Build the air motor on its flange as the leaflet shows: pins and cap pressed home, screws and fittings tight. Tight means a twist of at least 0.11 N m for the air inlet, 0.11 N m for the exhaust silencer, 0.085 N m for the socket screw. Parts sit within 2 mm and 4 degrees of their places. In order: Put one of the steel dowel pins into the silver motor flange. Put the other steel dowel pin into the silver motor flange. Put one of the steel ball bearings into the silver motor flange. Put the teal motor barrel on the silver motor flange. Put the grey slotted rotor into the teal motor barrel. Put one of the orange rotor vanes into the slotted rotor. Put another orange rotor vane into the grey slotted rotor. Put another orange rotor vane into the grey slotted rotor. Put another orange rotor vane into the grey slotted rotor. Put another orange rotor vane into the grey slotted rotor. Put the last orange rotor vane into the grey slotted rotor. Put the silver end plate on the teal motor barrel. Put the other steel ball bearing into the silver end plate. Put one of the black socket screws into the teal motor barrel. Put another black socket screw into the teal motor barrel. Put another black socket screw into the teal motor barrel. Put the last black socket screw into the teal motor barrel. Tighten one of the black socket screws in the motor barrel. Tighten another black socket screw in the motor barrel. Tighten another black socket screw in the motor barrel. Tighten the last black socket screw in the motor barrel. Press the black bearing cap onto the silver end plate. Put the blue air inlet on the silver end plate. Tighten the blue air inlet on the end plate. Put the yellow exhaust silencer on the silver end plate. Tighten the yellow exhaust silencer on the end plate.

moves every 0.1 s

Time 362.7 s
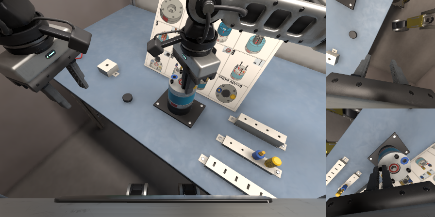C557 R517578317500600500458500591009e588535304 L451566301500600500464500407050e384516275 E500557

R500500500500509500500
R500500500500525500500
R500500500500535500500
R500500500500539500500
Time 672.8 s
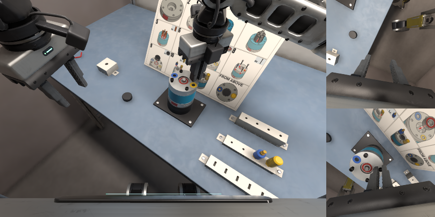C558 R521576323499600500594501535009e587537297 L448563298500600500464500407050e381514272 E500557

R500500500499539500500
R500500500499539500500
R500500500500539500500
R500500500500539500500
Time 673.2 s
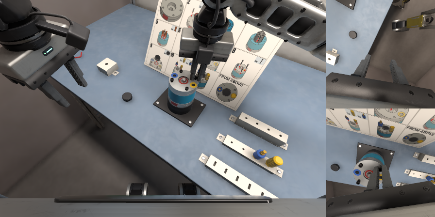C558 R521576323499600500597501477009e587539297 L448563298500600500464500407050e381514272 E500557

R500500500500539500500
R500500500500539500500
R500500500499539500500
R500500500499540500500
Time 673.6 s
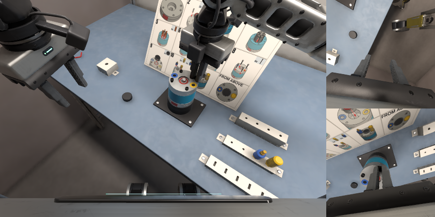C558 R522576323499600500567501426009e587540297 L448563298500600500464500407050e381514272 E500557

R500500500500540500500
R500500500500539500500
R500500500500530500500
R500500500500515500500
